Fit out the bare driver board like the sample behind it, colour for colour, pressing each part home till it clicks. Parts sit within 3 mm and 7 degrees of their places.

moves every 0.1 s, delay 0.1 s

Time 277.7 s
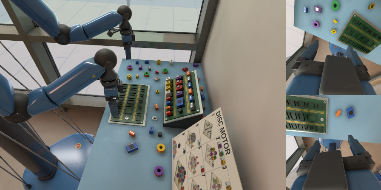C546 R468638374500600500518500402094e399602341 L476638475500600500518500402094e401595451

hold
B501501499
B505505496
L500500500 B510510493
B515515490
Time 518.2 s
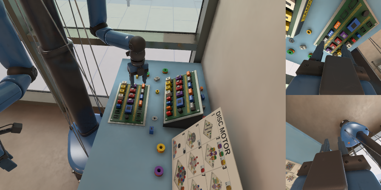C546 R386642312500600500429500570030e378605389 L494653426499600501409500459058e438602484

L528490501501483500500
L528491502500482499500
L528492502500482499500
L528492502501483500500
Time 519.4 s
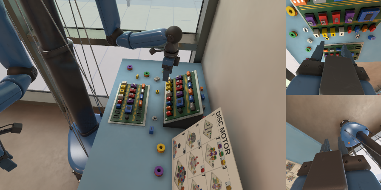C546 R386642312500600500429500570030e378605389 L532643428498600501466500406058e463604463

L532495503500483500500
L534496504500482500500
L535497503500483500500
L536498502500484499500
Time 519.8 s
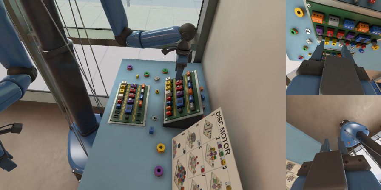C546 R386642312500600500429500570030e378605389 L547641430497600500492500400058e475602459

L535498501500485499500
L533498501500487500500
L530498501500490500500
L528499501500492500500
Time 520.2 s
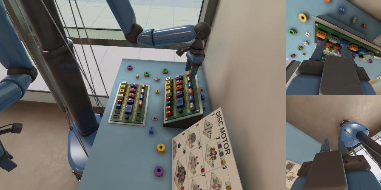C546 R386642312500600500429500570030e378605389 L562641430497600500514500401058e488597456

L526499500500495499500
L524498500
L522499501
L520499501
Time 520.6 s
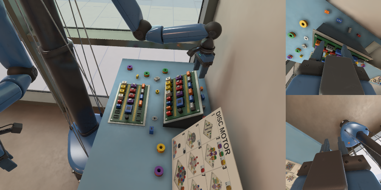C546 R386642312500600500429500570030e378605389 L573640431497600499520500402058e498592454

L517499500
L515499500
L512499501
L510499501
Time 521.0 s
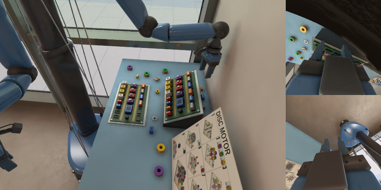C546 R386642312500600500429500570030e378605389 L581640431497600499520500402058e505587453

L508499500
L506499500
L503500500
hold
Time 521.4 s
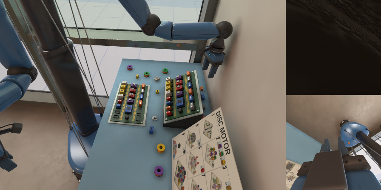C546 R386642312500600500429500570030e378605389 L584640431497600499520500402058e508584453

hold
L500503500
L501507500
L501510500
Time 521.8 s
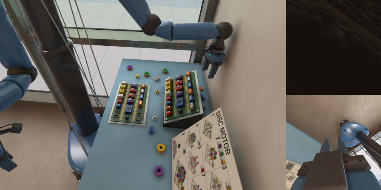C546 R386642312500600500429500570030e378605389 L584641431497600499520500402058e509584453

L502512500
L501513500
L501513499
L501512499
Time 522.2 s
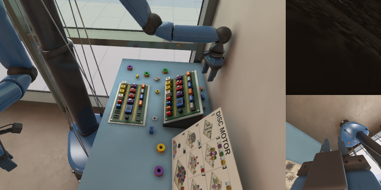C546 R386642312500600500429500570030e378605389 L585647431497600499520500402058e509583453

L501509499
L500505500
hold
hold
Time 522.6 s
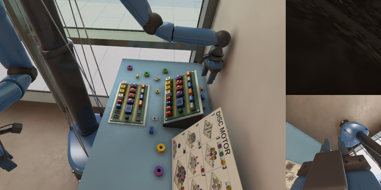C546 R386642312500600500429500570030e378605389 L585650430497600499520500402058e510583452

hold
R500501500 L500501500
R500507500e500505500 L500506500e501504500
R500514500e500513500 L500514500e501512500
R500520500e500519500 L500520500e501518500
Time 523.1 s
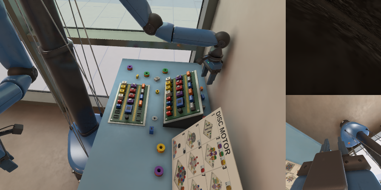C546 R386645312500600500429500570030e378605389 L585652430497600499520500402058e510583452

R500525500e500521501 L500525500e501519500
R500524500e500520501 L500524500e501519500
R500519500e500520500 L500519500e500519500
R500517500e500520500 L500517500e500519500
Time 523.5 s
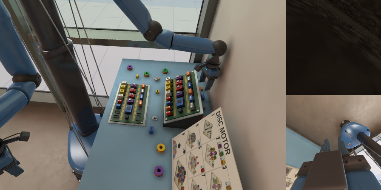C546 R386655312500600500429500570030e378614389 L585663430497600499520500402058e510592452

R499518500e500520500 L500518500e500520500
R499520500e500520500 L500520500e500520500
R500520500e500520500 L500520500e501520500
R500519500e500520500 L500519500e500520500
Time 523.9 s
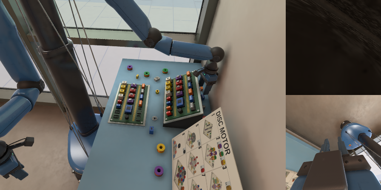C546 R386664312500600500429500570030e378623389 L585671430497600499520500402058e510600452

R500519500e500520500 L500519500e500520500
R500518500e500520500 L499518500e500520500
R500513500e500520499 L499513500e500520500
R500506500 L500506500
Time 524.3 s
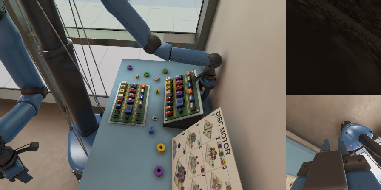C546 R386672312500600500429500570030e378631389 L585679430497600499520500402058e510609452

hold
hold
hold
hold
L500501501
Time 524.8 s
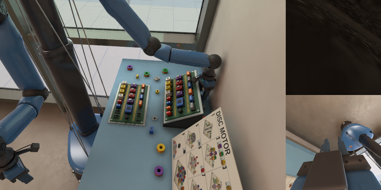C546 R386673312500600500429500570030e378634389 L585680430497600499520500402058e510612452

hold
L500502500
L500503500
L500502500
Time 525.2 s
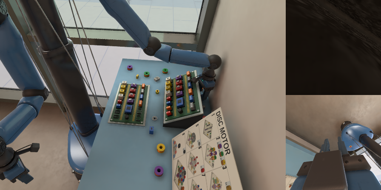C546 R386673312500600500429500570030e378634389 L585681430497600499520500402058e510612452

L500501500
L500501500
hold
hold
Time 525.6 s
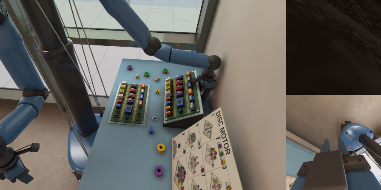C546 R386673312500600500429500570030e378634389 L585682430497600499520500402058e510612452

L500501500500500500460
L500502500500500500460
L500502500500500500460
hold
hold
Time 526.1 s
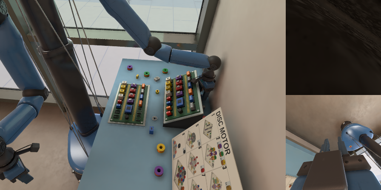C546 R386673312500600500429500570030e378634389 L585682430497600499520500402058e511612452

L500500501500500500460
L500500501500500500466
hold
hold
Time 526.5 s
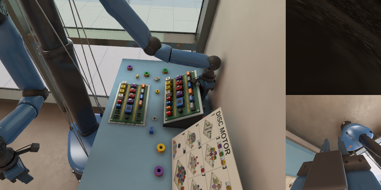C546 R386673312500600500429500570030e378634389 L585682431497600499520500402030e511612452

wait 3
R500498501 L500498500
R500493501e500495500 L500493500e500494500
R500486500e500486500 L500486500e501486500
R500479499e500480499 L500479500e500480500
R499474500e500479499 L499474500e500479500
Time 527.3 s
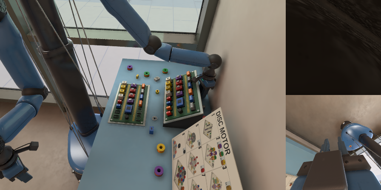C546 R386669312500600500429500570030e378631389 L585679431497600499520500402030e511609452

R499473500e500479499 L499473500e499479500
R500477500e500479499 L500477500e500479500
R500479500e500480500 L500479500e501479500
R500480500e500480500 L500480500e501479500
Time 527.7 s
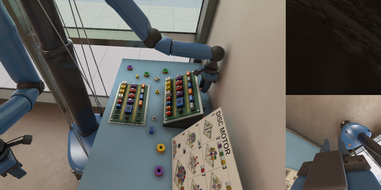C546 R386658312500600500429500570030e378622389 L585668431497600499520500402030e510600452

R500480500e500480500 L500480500e500479500
R500481500e500480501 L500480500e500479500
R500480501e500480500 L500479500e500479500
R500481501e500480501 L500480500e500479500
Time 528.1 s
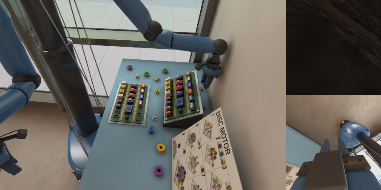C546 R386649312500600500429500570030e378613389 L585659430497600499520500402030e510591452

R500485500e500480502 L500485501e501479500
R500492500 L500493501
R500498500
hold
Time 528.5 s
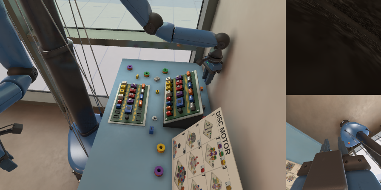C546 R386643312500600500429500570030e378605389 L585653431497600499520500402030e511583452

hold
hold
L499494500
L498489500
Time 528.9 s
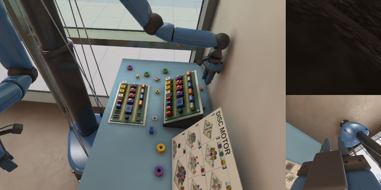C546 R386643312500600500429500570030e378606389 L585653431497600499520500402030e511583452

L497485500
L496481500
L493476499
L488474497
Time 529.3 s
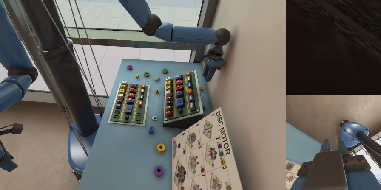C546 R386643312500600500429500570030e378606389 L584647431498600499520500402030e509585453

L477478495
L467484492500501501500
L463492490
L462499489500502501500
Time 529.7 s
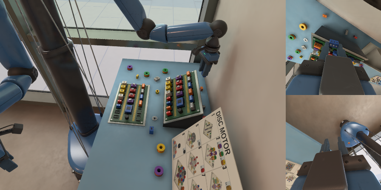C546 R386643312500600500429500570030e378606389 L575637428498600499519500402030e501590453

L461503488
L461503488500502500500
L461505487500503500500
L460507487500503501500
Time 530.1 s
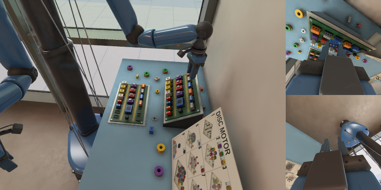C546 R386643312500600500429500570030e378606389 L558637423498600499516500401030e488597454

L462509487500503501500
L463511487500503500500
L464513488500503500500
L465514489500503500500
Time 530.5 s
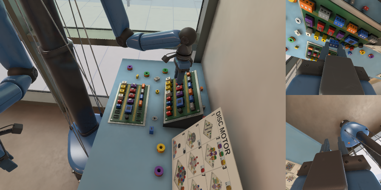C546 R386643312500600500429500570030e378606389 L541641417498600500512500401030e475602456

L465515488499503500500
L464515488499503501500
L464515488500503501500
L464516488500503500500
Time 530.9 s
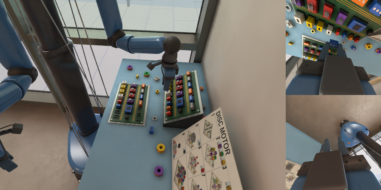C546 R386643312500600500429500570030e378606389 L525648412498600500507500400030e464604460

L465517489499503500500
L466518490499503500500
L467518491
L468517492500502501500
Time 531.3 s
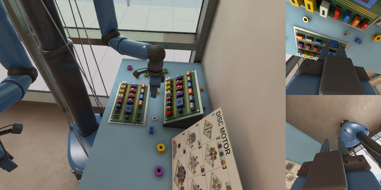C546 R386643312500600500429500570030e378606389 L510656407498600500503500400030e456605465

L471517493500503501500
L475518494
L479519495499501500500
L484519496499501500500
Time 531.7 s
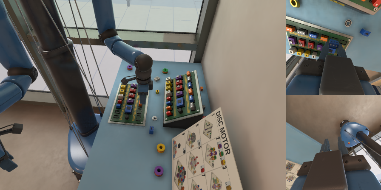C546 R386643312500600500429500570030e378606389 L497664404497600500500500400030e452606469

L489518497
L494518499500501500500
L498516500
L500512501
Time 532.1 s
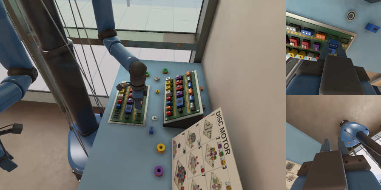C546 R386643312500600500429500570030e378606389 L492672402498600500498500400030e452606470

L500509501
L500507501
L500503500
hold
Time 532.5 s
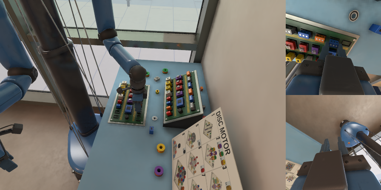C546 R386643312500600500429500570030e378606389 L492677402498600500498500400030e452606470

hold
hold
L500501500
L500502499
L500502499
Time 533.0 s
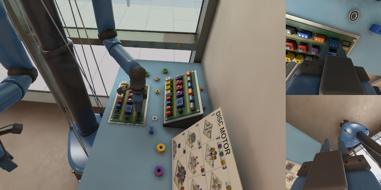C546 R386643312500600500429500570030e378606389 L492677402498600500498500400030e452606470

L500502500
L500502500
L501502500
L501503500
L501504500
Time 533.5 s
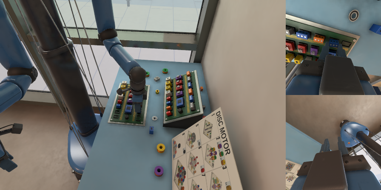C546 R386643312500600500429500570030e378605389 L492678402498600500498500400029e452606470

hold
hold
L501501500
L501499500500500500500
L501498500500502500500
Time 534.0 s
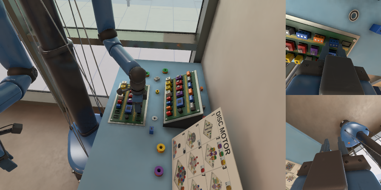C546 R386643312500600500429500570030e378606389 L492678402498600500497500400029e452606469

L501498500500504500500
L501498500499506500500
L501498500499506499500
hold
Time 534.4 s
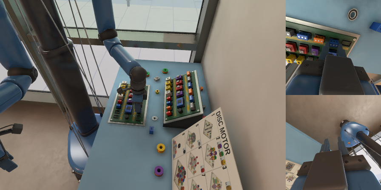C546 R386643312500600500429500570030e378606389 L492677402497600499492499400029e452606470

R500500500
hold
hold
L499500501
L498501501
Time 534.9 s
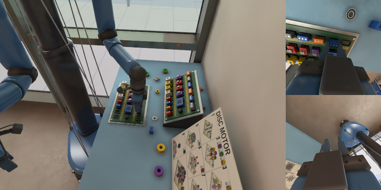C546 R386643312500600500429500570030e378606389 L492677402498600499489499401029e452606470

L498502501
L500502501
L500502501
L499503501
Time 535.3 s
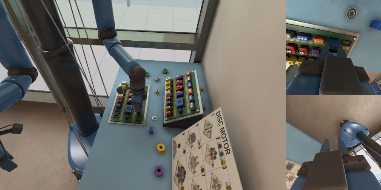C546 R386643312500600500429500570030e378606389 L492678402498600499489499401029e452606470

L499503501
L499503501
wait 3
L499503501
L499505501
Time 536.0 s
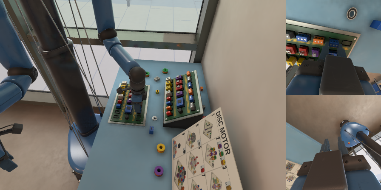C546 R386643312500600500429500570030e378606389 L492678402498600499489499401029e452606470

L499505501
L499506501
L500506501
L500506501
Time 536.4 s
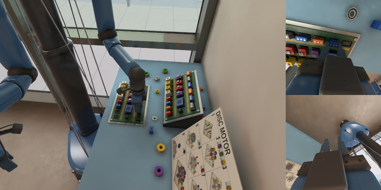C546 R386643312500600500429500570030e378606389 L492679402499600499489499401029e452606470

L499506501
L499507501
hold
hold
